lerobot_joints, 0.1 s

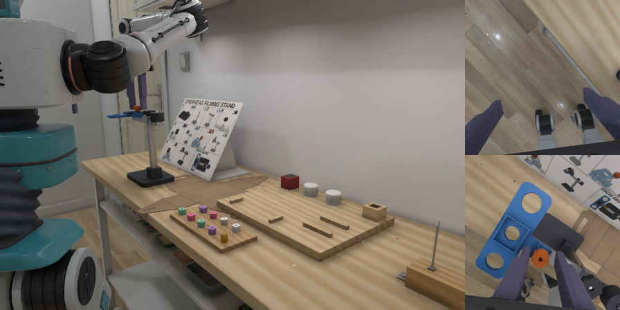R joints -57 143 68 90 115 -89 80, 487 -205 259, 1 -2 -100, -52 -85 1, 39. L joints 88 17 -63 79 83 -115 59, 508 92 247, 0 0 -100, 0 -100 0, 128. Torso joints 316. Base. Camera -729 -469 359, 97 -5 -23, -6 -100 -1
{"right_j1.pos": -57.2, "right_j2.pos": 143.2, "right_j3.pos": 67.9, "right_j4.pos": 90.3, "right_j5.pos": 114.6, "right_j6.pos": -89.5, "right_j7.pos": 79.6, "right_grip.pos": 30, "left_j1.pos": 88.3, "left_j2.pos": 17.3, "left_j3.pos": -63.4, "left_j4.pos": 78.5, "left_j5.pos": 82.7, "left_j6.pos": -115.1, "left_j7.pos": 59.2, "left_grip.pos": 100, "t1.pos": 316.3, "forward.pos": 0.0, "left.pos": 0.0, "turn_left.pos": 0.0}

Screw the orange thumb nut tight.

{"right_j1.pos": -58.1, "right_j2.pos": 142.9, "right_j3.pos": 69.0, "right_j4.pos": 90.4, "right_j5.pos": 114.1, "right_j6.pos": -89.9, "right_j7.pos": 53.3, "right_grip.pos": 30, "left_j1.pos": 88.1, "left_j2.pos": 17.4, "left_j3.pos": -63.5, "left_j4.pos": 78.7, "left_j5.pos": 82.6, "left_j6.pos": -115.0, "left_j7.pos": 59.3, "left_grip.pos": 100, "t1.pos": 317.3, "forward.pos": 0.0, "left.pos": 0.0, "turn_left.pos": 0.0}
